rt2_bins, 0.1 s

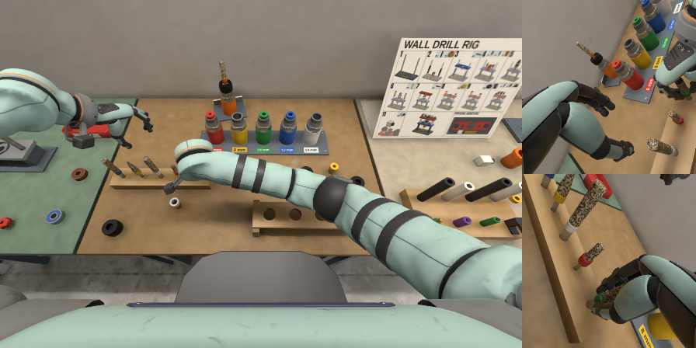R 410 191 864, 0 0 -100, 87 50 0, 10, tips 13 26 105, 20 49 106, 6 49 105. L 436 304 992, 0 0 -100, -86 50 0, 49, tips 13 -8 104, 20 -70 105, 5 -70 105. Base. Head 0 56. Camera 105 3 1395, 49 0 -87, 0 -100 0

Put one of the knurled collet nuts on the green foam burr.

0 128 128 131 128 128 128 255 128 128 128 128 128 128 128 127 128 128 128 128 128 128 128 99 128 128 128 128 128 128 128 128 128 128 128 128 128 128
